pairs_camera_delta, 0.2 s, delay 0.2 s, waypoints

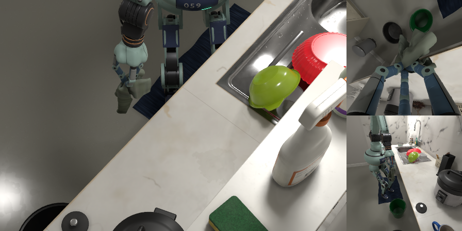R -136 -105 1702, -16 67 72, 96 28 -5, 1, tips 0 -6 147, 6 7 146, -8 6 147. Camera 2401, -2 -45 -89

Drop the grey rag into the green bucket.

position x=-38 y=+5 z=+92 rotation rx=+0.8 ry=+1.4 rz=+4.9 grip=+45 thumb thumb_x=+0 thumb_y=+33 thumb_z=-25 index index_x=-35 index_y=-24 index_z=-36 middle middle_x=+36 middle_y=-22 middle_z=-38
